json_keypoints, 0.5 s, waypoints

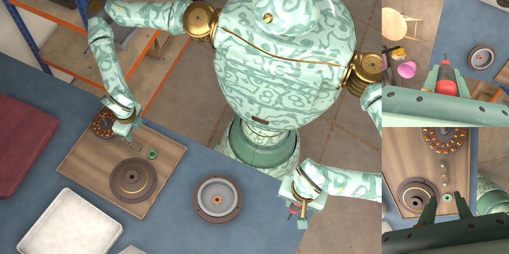R 339 -378 138, 0 1 -100, -100 0 0, 37. L 431 185 322, 0 0 -100, 0 -100 0, 29. Base. Camera 855 114 1545, -39 -20 -90, -40 92 -4
{"right": {"points": [338.8, -378.9, 258.2, 367.4, -377.7, 138.2, 309.9, -378.0, 138.3]}, "left": {"points": [431.7, 185.1, 442.3, 431.4, 160.8, 322.3, 431.5, 209.6, 322.4]}, "base": [0.0, 0.0, 0.000]}

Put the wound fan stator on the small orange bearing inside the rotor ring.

{"right": {"points": [309.3, -508.0, 263.0, 335.5, -507.8, 143.0, 283.0, -507.8, 143.1]}, "left": {"points": [431.8, 185.5, 442.5, 431.6, 166.1, 322.5, 431.7, 204.8, 322.5]}, "base": [0.2, 0.1, 0.000]}
